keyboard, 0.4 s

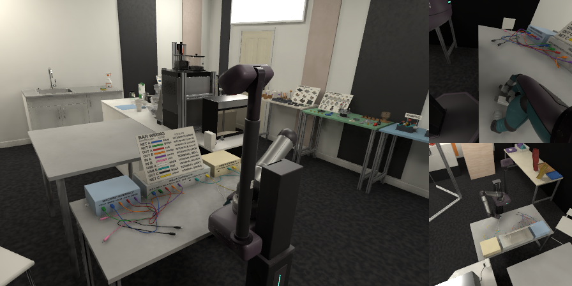R 150 897 1311, 3 91 -41, -99 -4 -15, 28, tips 16 17 107, 16 76 106, 6 44 74, -10 40 66, -21 39 59. Base. Camera 901, 1 34 94, 100 -4 0

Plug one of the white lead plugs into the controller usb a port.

> a14 s1 index 0 1 1
